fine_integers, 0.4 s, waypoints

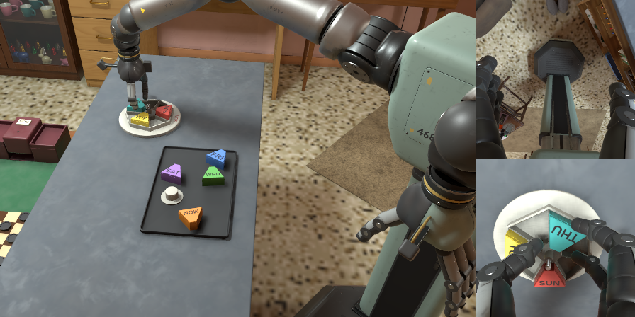R 263 -852 63, -1 0 -100, -68 -73 1, 110, tips 0 -24 145, 23 26 147, 0 103 128, -23 26 146. L 406 63 315, 0 0 -100, 0 -100 0, 126, tips 0 76 145, 23 -74 147, 0 -74 147, -23 -74 147. Base. Camera 852 140 836, -54 -51 -67, -71 70 4
26284,-85175,6299,29195,-11553,-150,10978,0,-2447,14509,2303,2629,14664,0,10301,12828,-2303,2616,14650,40596,6274,31475,-31390,-14,40,12610,0,7575,14486,2303,-7407,14654,0,-7407,14654,-2303,-7407,14654,0,0,0

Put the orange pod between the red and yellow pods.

28707,-78558,10102,28484,-13209,-80,10971,0,-2484,14517,2303,2615,14670,0,10306,12821,-2303,2674,14669,40582,6315,31476,-31404,-12,20,12610,0,7575,14486,2303,-7407,14654,0,-7407,14654,-2303,-7407,14654,-1,1,0
